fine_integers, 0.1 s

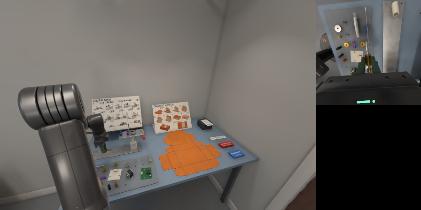R 527 -108 160, 0 0 -100, 91 -41 0, 17. Camera -97 -58 707, 71 -58 -40, -63 -78 0
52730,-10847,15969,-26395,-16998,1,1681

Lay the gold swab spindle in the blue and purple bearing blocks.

54462,-15409,18187,-26450,-16987,13,24
